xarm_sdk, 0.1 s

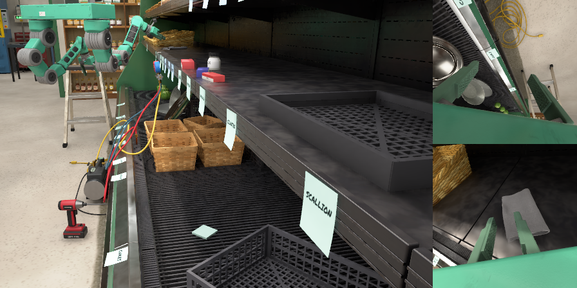R 729 -155 701, 83 -30 -47, -30 -95 8, 36. L 393 262 449, 34 5 -94, -13 99 0, 104. Base. Camera -1644 -1904 795, 84 46 -30, 48 -88 0
right.set_servo_cartesian([728.7, -155.1, 701.3, 170.2, -61.6, -9.1])
right.set_gripper_position(290)
left.set_servo_cartesian([392.9, 262.4, 448.8, 179.9, 19.8, -172.3])
left.set_gripper_position(850)
base.move(0.0, 0.0, 0.0)

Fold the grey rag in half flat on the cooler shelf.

right.set_servo_cartesian([689.6, -134.4, 703.9, 174.6, -59.5, -13.2])
right.set_gripper_position(583)
left.set_servo_cartesian([393.0, 262.5, 449.1, 179.9, 19.8, -172.3])
base.move(-0.2, -0.1, 0.0)
